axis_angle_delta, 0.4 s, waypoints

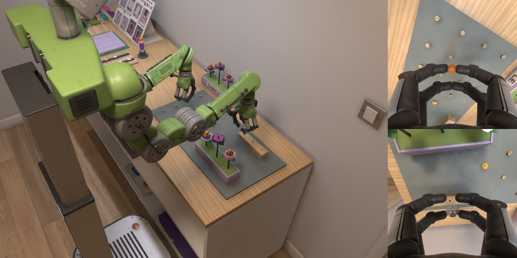R 624 -136 151, 3 1 -100, 9 100 1, 14, tips 19 -17 130, 18 13 129, -18 19 131, -18 -19 130. L 557 214 111, 0 0 -100, 91 40 0, 10, tips 19 12 129, 18 -14 131, -18 -6 130, -18 6 130. Base. Camera -178 -898 1180, 42 59 -69, 82 -57 0

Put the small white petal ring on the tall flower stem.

right position: -1.9 -0.1 5.5; rotation: 0.45 -0.08 0.89 0.9; gripper: 1.4; thumb: 0.0 0.0 0.0; index: 0.0 0.0 0.0; middle: 0.0 -0.5 -0.2; ring: 0.0 0.5 -0.2
left position: 0.0 0.0 0.0; gripper: 0.0; thumb: 0.0 -0.3 -0.1; index: 0.0 0.6 -0.2; middle: 0.0 0.5 -0.3; ring: 0.0 -0.5 -0.3
base: 0.0 0.0 0.0
